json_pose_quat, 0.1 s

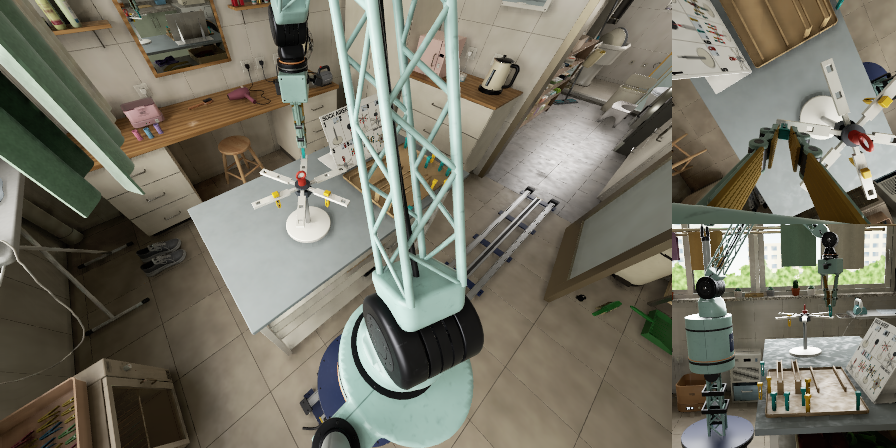R 737 -226 1158, 1 0 -100, -81 59 -1, 21. Base. Camera 39 163 1643, 48 -38 -79, -62 -78 0
{"arm": {"position": [0.737, -0.226, 1.158], "rotation": [0.006, -0.455, 0.891, -0.002], "gripper": 0.021}, "base": [0.000, 0.000, 0.000]}

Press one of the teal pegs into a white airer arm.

{"arm": {"position": [0.737, -0.226, 1.136], "gripper": 0.000}}
